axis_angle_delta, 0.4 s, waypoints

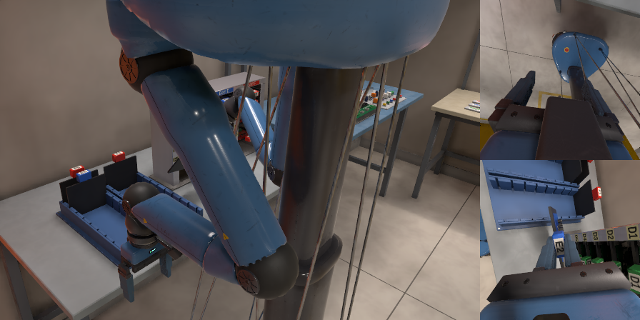R 459 -249 227, 48 44 -76, 85 -2 53, 20. L 150 215 124, 0 0 -100, 0 -100 0, 94. Base. Camera -419 608 792, 56 -69 -45, -76 -65 5

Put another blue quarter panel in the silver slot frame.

right position: -5.3 -12.4 1.6; rotation: -0.06 -0.98 -0.17 24.5; gripper: 0.0
left position: 0.0 0.0 0.0
base: 0.0 0.0 0.0
